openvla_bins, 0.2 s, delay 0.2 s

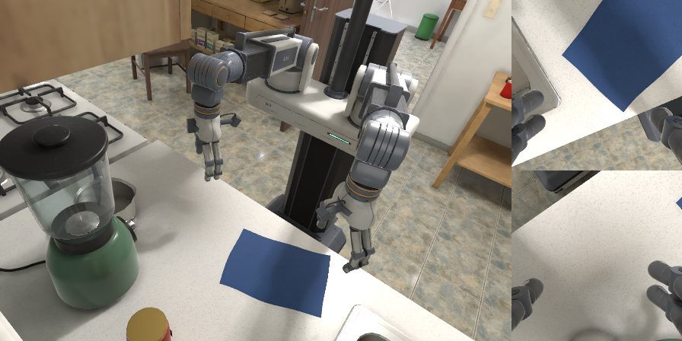R -128 -22 840, -12 75 65, 41 64 -65, 90, tips 0 -55 146, 12 52 146, -12 52 146. L 164 145 659, -12 75 65, -41 -63 66, 92, tips 0 56 146, 12 -53 147, -12 -53 147. Camera 688, 12 -75 -65

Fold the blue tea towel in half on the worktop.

147 157 110 124 152 151 167 128 128 128 128 128 128 128 128 128 126 136 137 124 153 150 136 128 115 128 128 138 128 128 138 128
